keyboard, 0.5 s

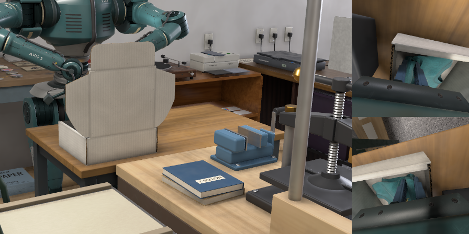R -267 526 1621, 14 99 -3, -55 10 83, 20. L -177 526 1683, -3 99 -15, 54 -11 -83, 20. Base. Camera 561, 1 27 96, 100 -4 0

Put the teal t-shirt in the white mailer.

R> r14 s1 z4 L> d1 r14 s1 z4
